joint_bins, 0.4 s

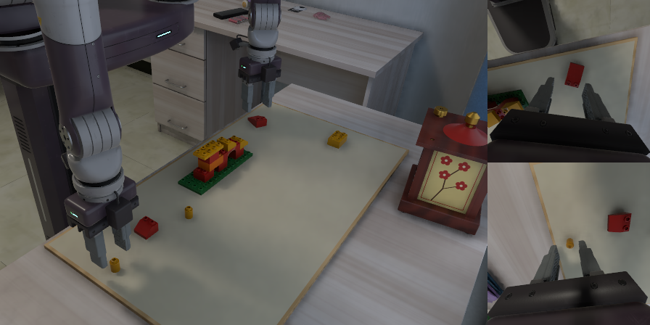R joints 15 32 49 95 -2 4 -14, 347 -268 57, 0 0 -100, -1 100 0, 37. L joints 28 8 75 97 -74 0 25, 252 289 72, 0 -1 -100, 36 93 -1, 53. Torso joints 742. Base. Camera 791 -567 583, -46 69 -57, 81 58 5

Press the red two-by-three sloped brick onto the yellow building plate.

128 128 128 128 128 128 128 101 138 132 138 114 116 128 114 144 128 128 128 128
